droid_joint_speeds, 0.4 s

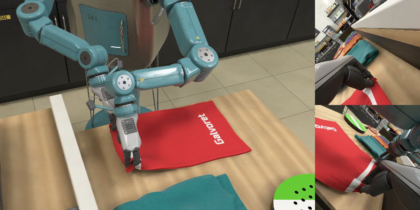R joints 89 -16 -92 63 -123 53 -144, 506 227 832, 1 1 -100, 63 77 2, 1, tips 15 35 125, 21 50 126, 5 51 126. L joints 69 42 -59 91 27 -93 81, 621 333 833, 2 2 -100, -71 -70 -3, 0, tips 14 -37 125, 22 -51 126, 3 -49 126. Torso joints 220. Camera 1163 610 1561, -71 -26 -65, -38 93 4

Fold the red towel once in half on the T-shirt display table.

[0.01, 0.01, 0.01, 0.02, 0.01, 0.01, 0.00, 1.00, 0.000, 0.000, 0.000, 0.000, 0.000, 0.000, 0.000, 0.000, 0.000, 0.01, -0.01, 0.00, 0.00, 0.00, -0.01, -0.01, 1.00, 0.000, 0.000, 0.000, 0.000, 0.000, 0.000, 0.001, 0.003, 0.001, 0.000]
